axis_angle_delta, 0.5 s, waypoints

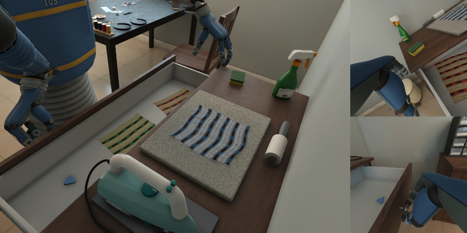R 374 -312 49, 54 -2 -84, -4 -100 0, 16, tips 24 38 199, 31 87 200, 11 72 101, -19 69 90. L 615 558 167, 0 0 -100, -100 0 0, 154, tips 26 17 196, 37 -167 198, 7 -168 200, -22 -169 194. Camera 1048 -559 730, -36 66 -65, 84 54 8

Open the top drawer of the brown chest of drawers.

right position: -3.2 0.1 0.6; rotation: -0.21 0.85 0.48 0.4; gripper: 0.0; thumb: 0.5 3.8 -1.1; index: 0.4 -2.9 -1.3; middle: 0.0 0.0 0.0; ring: 0.0 0.0 0.0
left position: -0.1 0.1 0.0; rotation: -0.02 -0.21 0.98 0.1
